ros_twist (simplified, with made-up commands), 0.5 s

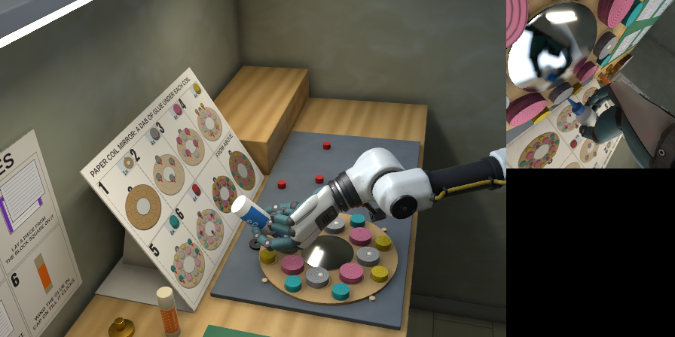R 478 -390 82, 81 -55 -21, 45 81 -38, 29, tips 15 21 125, 23 65 126, 6 65 125, -10 43 56, -22 42 51. Base. Camera 553 383 684, -7 -85 -53, -99 12 -7

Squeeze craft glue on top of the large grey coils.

twist: {linear: {x: 0.000, y: 0.000, z: -0.008}, angular: {x: 0.00, y: 0.00, z: 0.00}}
gripper: {position: 0.015}
thumb: {thumb_x: 0.000, thumb_y: 0.000, thumb_z: 0.000}
index: {index_x: 0.000, index_y: 0.000, index_z: 0.000}
middle: {middle_x: 0.000, middle_y: 0.000, middle_z: 0.000}
ring: {ring_x: 0.000, ring_y: 0.000, ring_z: 0.000}
little: {little_x: 0.000, little_y: 0.000, little_z: 0.000}
cmd_vel: {linear: {x: 0.000, y: 0.000}, angular: {z: 0.000}}
